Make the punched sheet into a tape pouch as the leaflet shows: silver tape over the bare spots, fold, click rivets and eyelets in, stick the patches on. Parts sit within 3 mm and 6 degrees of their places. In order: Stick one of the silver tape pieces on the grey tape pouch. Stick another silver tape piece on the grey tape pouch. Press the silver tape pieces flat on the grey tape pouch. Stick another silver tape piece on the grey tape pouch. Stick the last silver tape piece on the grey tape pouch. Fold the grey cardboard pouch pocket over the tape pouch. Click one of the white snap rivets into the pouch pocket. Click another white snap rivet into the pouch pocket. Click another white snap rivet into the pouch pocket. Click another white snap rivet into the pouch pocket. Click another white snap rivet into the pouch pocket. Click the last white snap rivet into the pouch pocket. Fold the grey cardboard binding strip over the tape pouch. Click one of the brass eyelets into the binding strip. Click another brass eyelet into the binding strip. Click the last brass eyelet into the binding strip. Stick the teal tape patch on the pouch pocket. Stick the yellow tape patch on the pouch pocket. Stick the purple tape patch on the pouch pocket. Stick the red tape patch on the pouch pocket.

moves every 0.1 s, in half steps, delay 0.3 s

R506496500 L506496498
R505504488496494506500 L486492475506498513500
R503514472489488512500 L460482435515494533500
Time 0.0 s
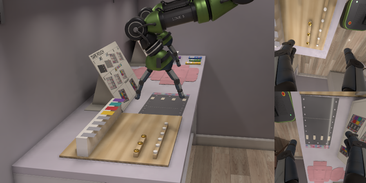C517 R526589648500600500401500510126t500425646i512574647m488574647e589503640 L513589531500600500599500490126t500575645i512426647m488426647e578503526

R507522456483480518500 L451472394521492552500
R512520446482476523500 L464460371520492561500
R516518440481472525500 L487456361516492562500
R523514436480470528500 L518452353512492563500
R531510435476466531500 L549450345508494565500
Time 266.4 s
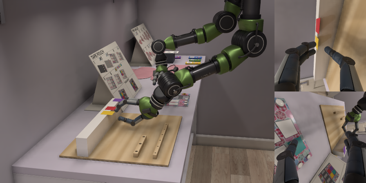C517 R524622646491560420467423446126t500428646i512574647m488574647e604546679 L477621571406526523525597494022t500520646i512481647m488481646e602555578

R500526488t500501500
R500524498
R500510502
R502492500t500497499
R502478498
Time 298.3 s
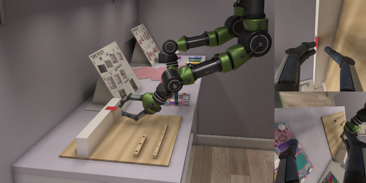C517 R536622640490560421466423446126t500428647i512574647m488574647e619551677 L481621585406526522525597494022t500520646i512481646m488481646e607555578

Rt500501500
hold
hold
hold
hold
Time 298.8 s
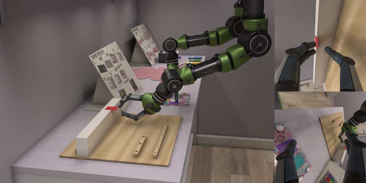C517 R536619639490559420467422447126t500425645i512574647m488574647e620552677 L480621585406526522525597494022t500520646i512481646m488481646e608555578

R502498500
L504496500
hold
hold
hold
R492498510500496500500 L480500503t500495500i500504500m500503500
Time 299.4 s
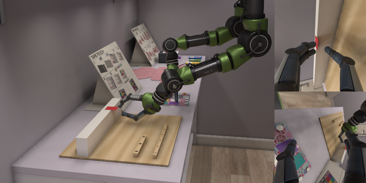C517 R536619639490559420467422447126t500425645i512574647m488574647e620552677 L480621585406526522525597494022t500520646i512481646m488481646e608555578

R483500517500494500500 L462500505t500494500i500505500m500504500
R483514517 L456500507t500494499m500504500
R492528510 L466500507t500494500i500505500m500504500
R500524504 Lt500495500i500505500m500504500
L496496502t500495500i500505500m500504500
R506492498 Lt500495500i500505500m500504500
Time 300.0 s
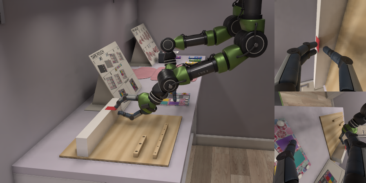C517 R534620642492559420468422446126t500425645i512574647m488574647e616551678 L476621585406526522525597494013t500515646i512485646m488484646e603555578

R504478498t500495499 Lt500495500i500505500m500504500
R504476498t500495499 Li500505500m500504500
Rt500499500 Lt500499500i500501500m500505500
Rt500501500 Li500500499m500505500
Lt500496499i500503499m500500499
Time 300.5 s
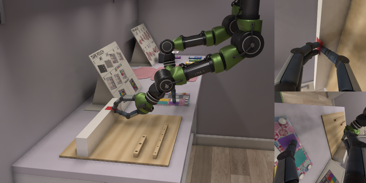C517 R534621642492559420468422446126t500425646i512574647m488574647e616550678 L473621586406526522525597494000t500508646i512491647m488490646e601555578

Lt500496498i500504498
Li500505499
Lm500501500
R498498500 L502498500t500498499i500503499m500501500
R486498504 L502490500t500499500i500501500
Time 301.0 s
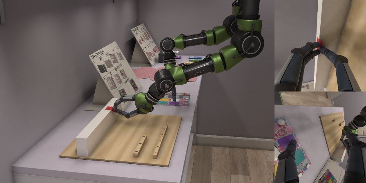C517 R534619642492559420468422446126t500425646i512574647m488574647e617551678 L473621586406526522525597494000t500506646i512491647m488493646e601555578

R474502505 L502482500t500501500i500499500m500499500
R476514505 L504472500t500502500i500497500m500497500
R488526504 L512466498t500502500
R500524502 L542464493500500498500i500499500m500501500
L576466492498500494500i500501500
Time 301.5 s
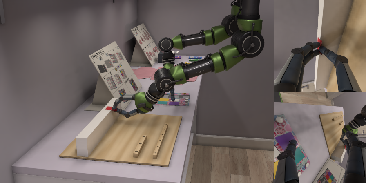C517 R532619642492559420468422446126t500425646i512574647m488574647e614550678 L473620586406526522525597494000t500506646i512491647m488493646e601555578

R504494498 L614472514496500488500m500502500
R504478502t500496498 L631478546497498482500
R507466526t500495498 L630490582495498478500
R512464556t500498499 L617498608495498478500
R517474587t500500499 L606504623495500478500t500501500
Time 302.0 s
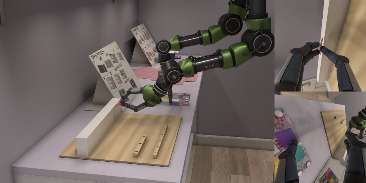C517 R530622643492560420468423445126t500428647i512574647m488574647e611549678 L484613585407530522529595493000t500508646i512490647m488493646e613554578

R521486599t500501501 L600508631495500478500
R517498597 L598510635495500478500
R515508581 L598512639495498476500
R510508550t500501500 L600512643497498476500
L601514645497500474500
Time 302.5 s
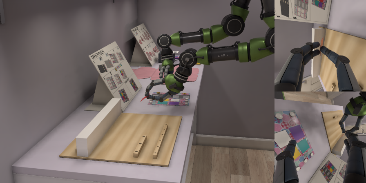C517 R532616655492559420468422446126t500424645i512574647m488574647e615550681 L510613607413546519545589490000t500509646i512490647m488493646e627550566

L599518647495500474500t500499500
L593524645495500474500
L578532635497500476500
R502500500 L556540616497500480500
L535542591498500486500
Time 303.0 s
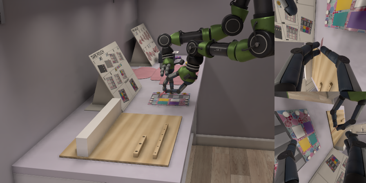C517 R534617666492559420468422446126t500425646i512574647m488574647e615550684 L531616638423562515560579488000t500509646i512490647m488493646e611553561

L518542567500500490500t500500499
L507538538
L501536516
L506534502500502496500
L514532496
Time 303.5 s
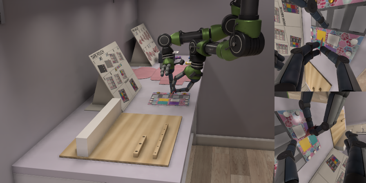C517 R534617666492559420468422446126t500425646i512574647m488574647e615550684 L543625661431571513570570486000t500508645i512490647m488493646e599555578

L518528497498502494500t500500501
L516524497
L510514496500500496500
hold
hold
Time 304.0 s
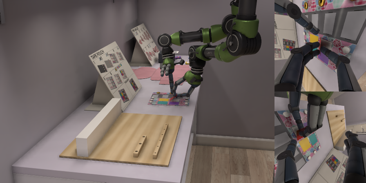C517 R534617666492559420468422446126t500425646i512574647m488574647e615550684 L544633663433573513572568486000t500508645i512490647m488493646e598555581

hold
hold
hold
hold
R502512496
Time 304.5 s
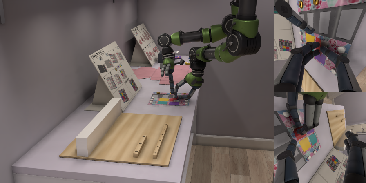C517 R534617666492559420468422446126t500425646i512574647m488574647e615550684 L546634663434574513573567486000t500508646i512490647m488493646e598555581

R502524494
R502530494
R502524496 L500498500
R502514498 L496492502500500502500
L492484502500500504500
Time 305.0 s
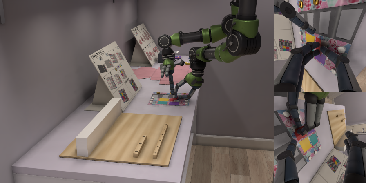C517 R534619666492559420468422446126t500425646i512574647m488574647e615550684 L546634663434574513573567486000t500508646i512490647m488493646e598555581

L486476504500500506500
Rt500498499 L482470501
Rt500497499 L480468503502500504500
R502500496 L482470503
R500494492 L488478500t500501500
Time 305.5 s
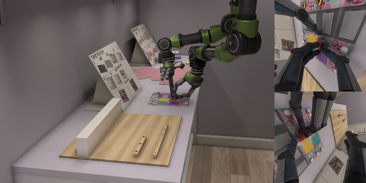C517 R534622666492559420468422446126t500427646i512574647m488574647e614550684 L544632663433573513572568486000t500508646i512490647m488493646e598555581

R500488488t500496499
R500476488t500497499 L498502496
R500468492t500500499 L502510498t500500499
R502472504t500502500 L510516496
R504486514 L518516497
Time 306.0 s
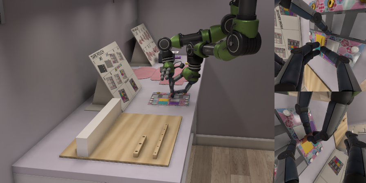C517 R534622665492559420468422446126t500424645i512574647m488574647e614550684 L541627664432572514571569486000t500509646i512490647m488493646e598555581

R504496514 L524520495498500498500
L524524495498500496500
L522524495498500494500t500500501
L518522497
L512514496500500496500t500499501
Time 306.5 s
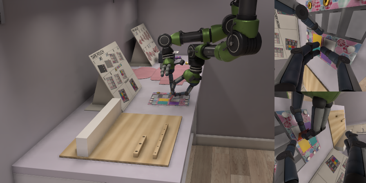C517 R534617666492559420468422446126t500425645i512574647m488574647e615550684 L543630663432572513571569486000t500509645i512490647m488493646e598555580

hold
L502500498
hold
hold
hold
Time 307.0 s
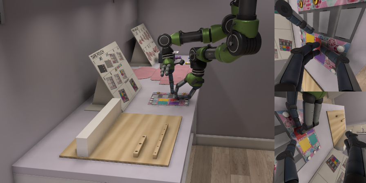C517 R534617666492559420468422446126t500425645i512574647m488574647e615550684 L546634662434574513573567486000t500508646i512490647m488493646e598555580

hold
R499500476 Lt500500499
R497504452
R496510440
R498514446 Lt500501500
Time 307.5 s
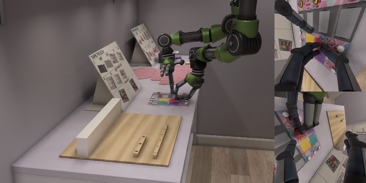C517 R534617666492559420468422446126t500425645i512574647m488574647e615550684 L546634662434574513573567486000t500508646i512490647m488493646e598555580

R497518464
R499522482
R500522494
R502520500
hold
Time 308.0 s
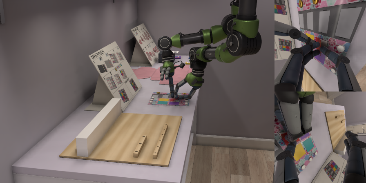C517 R533620656492559420468422446126t500425645i512574647m488574647e615550682 L546634662434574513573567486000t500508645i512490647m488493646e598555580

Rt500496499 L504500500
Rt500494498 L506498498t500499500
Rt500492498 L506498498
R502508496t500491497 L506498498
R502506496t500490496 L506498498
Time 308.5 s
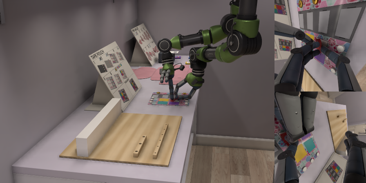C517 R533622656492560421468423445126t500430647i512574647m488574647e613549682 L546635662434574513573567486000t500509645i512490647m488493646e598555581

Rt500489495 Lt500498499
R504506496t500489494
R504506498t500489494
R504506498t500488493
Lt500498499
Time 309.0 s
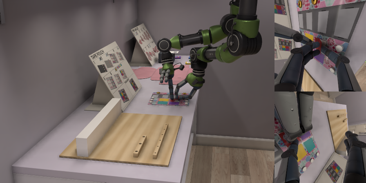C517 R533622656492561421467423445126t500429648i512574647m488574647e613549682 L547635662434574513573567486000t500509646i512490647m488493646e598555580

Rt500488494
Rt500488494
hold
Rt500488494
R504506502498500502500
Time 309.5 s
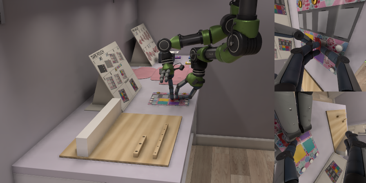C517 R532622655492560420468423445126t500427646i512574647m488574647e613549681 L547635662434574513573567486000t500508645i512490647m488493646e598555580

Rt500487495
hold
Rt500487494
Lt500499500
Lt500500501
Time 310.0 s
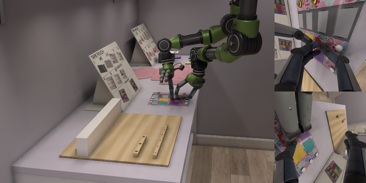C517 R532622655492560420468423446126t500426646i512574647m488574647e613549682 L547634662434574513573567486000t500507645i512490647m488493646e599555580

Rt500486493 L504500500t500501500
hold
Rt500486493
Rt500486492 L502498500
hold
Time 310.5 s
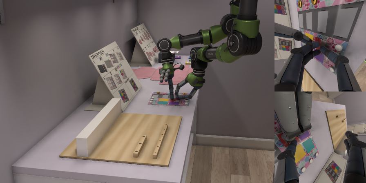C517 R532622655492560420468423446126t500426646i512574647m488574647e613549682 L547634662434574513573567486000t500507646i512490647m488493646e599555580

Lt500502500m500499500
hold
Rt500485493 Lm500498501
hold
hold
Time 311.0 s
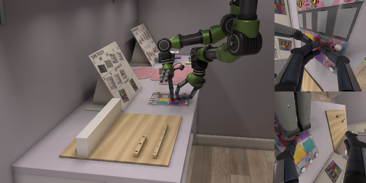C517 R532622655492559420468422446126t500426645i512574647m488574647e613549682 L547634662434574513573567486000t500509645i512490647m488493646e599555580

R506510502t500485492 L504498500
L508496498
L510494498
Rt500485491 L510492498
L508494498
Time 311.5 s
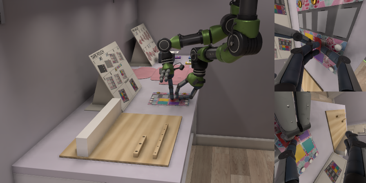C517 R532622655492559420468422446126t500425646i512574647m488574647e613549682 L547634662434574513573567486002t500510645i512490647m488491647e599555580

hold
Rt500484492
hold
hold
L502490496t500509500i500492499m500491500
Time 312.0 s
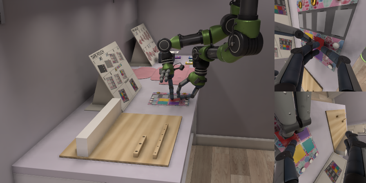C517 R532622655492559420468423446126t500426645i512574647m488574647e613549682 L549633662434574513573567486002t500510645i512490647m488491647e599555579

L502478488t500510500i500491499m500490500
L503466474i500492500
R506508502 L501464462
R504502496 L500466452m500498500
R502494492 L494470446500500502500
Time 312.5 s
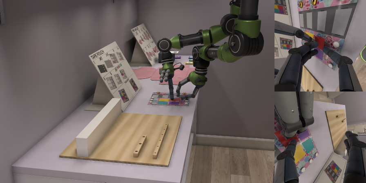C517 R532622655492559420468422446126t500425646i512574647m488574647e613549682 L549632661434574513573567486014t500517645i512485646m488485647e599555578

R502484492 L486468428500500504500
R504476496 L479462407500500508500
R506482510t500495497 L474456387502500510500
R505496522t500506504 L468454379502498510500
R505518522t500512507 L464454377502498510500
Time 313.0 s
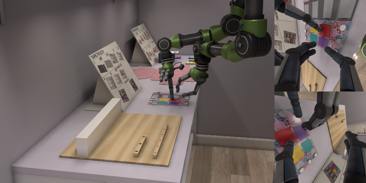C517 R532620654492560420468423446126t500416641i512574647m488574647e614550681 L548625650434574513573567486022t500520645i512481647m488481647e604554567

R502532512t500512506 L462456381502498510500
R502528504t500508504 L465462397502500510500
R500512502 L471470415500500508500
R504494498t500500499 L478478437500498506500
R504480494t500498499 L483484453
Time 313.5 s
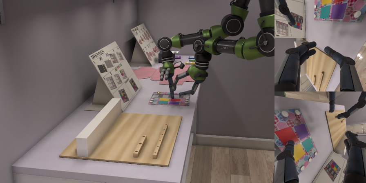C517 R533621657492559420468422446126t500421644i512574647m488574647e614550682 L541615625430570514569572487022t500520645i512481647m488481647e619549551

R516478492t500498499 L491490472
R528488493
R530510495
R520526497
R506524500
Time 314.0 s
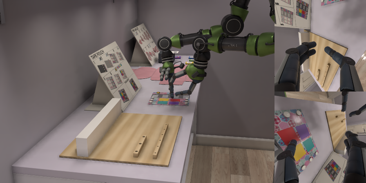C517 R533620657492559420468422446126t500425646i512574647m488574647e615550682 L536610611427567514566574488022t500520645i512481647m488481647e632546552

R502512500
R500494498
R502478496
R516476495t500496498
R530486495t500499500
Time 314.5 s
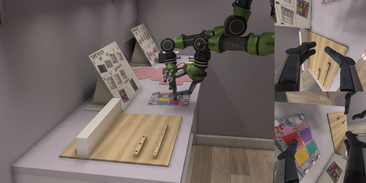C517 R537622657492560420468423446126t500428647i512574647m488574647e618551682 L536610610427567514566574488022t500520645i512481647m488481647e632546552

R530510495
R518526497
R506526498
R500512500
R500494500
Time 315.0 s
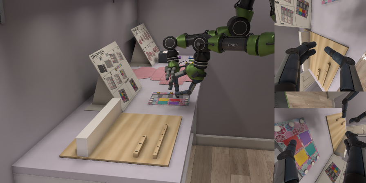C517 R540620656491559420468422446126t500424646i512574647m488574647e622552681 L536610610427567514566574488022t500520645i512481647m488481647e632546552

R500480496t500496498
R498476486t500496498
R497486476t500499499
R499508478
R500526488
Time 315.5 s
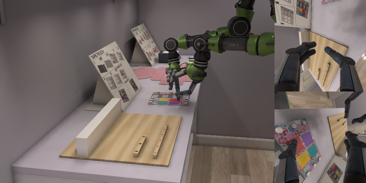C517 R541621656492560420468423446126t500426646i512574647m488574647e622552681 L536610610427567514566574488022t500520645i512481647m488481647e632546552

R500524496
R500512500
R502494498
R498478498
R486476502t500496499
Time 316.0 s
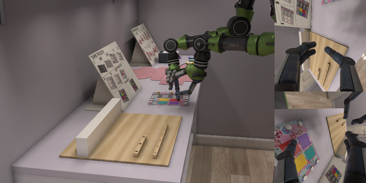C517 R540622652492559420468422446126t500427646i512574647m488574647e622552680 L536610610427567514566574488022t500520645i512481647m488481647e632546552

R474486505t500499500
R478510505
R488526504
R498524502
hold
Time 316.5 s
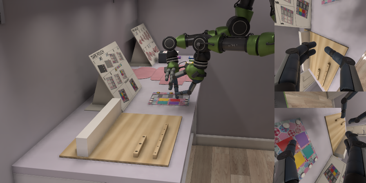C517 R538619653492559420468422446126t500424645i512574647m488574647e620552680 L535610610427567514566574488022t500520645i512481647m488481647e632546552

R502494498
R500478498t500496498
R486476500t500495498
R474486505t500498499
R476510505t500500499
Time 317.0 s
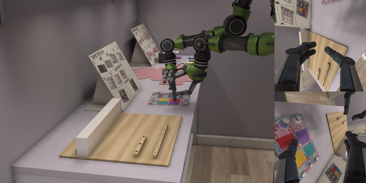C517 R536622653492560420468423445126t500428647i512574647m488574647e617551681 L536610610427567514566574488022t500520645i512481647m488481647e632546552

R488526504t500501501
R498524500
R502510500
R504494498t500497499
R504480496t500496498
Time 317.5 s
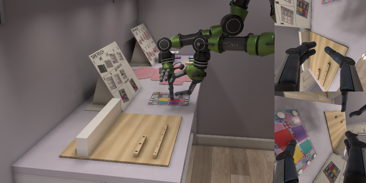C517 R532621654492559420468422446126t500424645i512574647m488574647e613549681 L535610610427567514566574488022t500520645i512481647m488481647e632546552

R504478498t500496497
Rt500499499
R502492500
hold
R502498500
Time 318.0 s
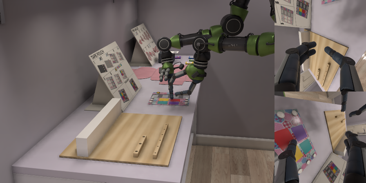C517 R532620654492559420468422446126t500425646i512574647m488574647e614550681 L535610610427567514566574488022t500520645i512481647m488481647e632546552

R502496500 Lt500504500i500495500m500496500
R502480502 Lt500513500i500487500m500487500
R504460508498500500500 Lt500520500i500480500m500480500
R513442534492500502500 Lt500524500i500476500m500476500
R522436565488500502500
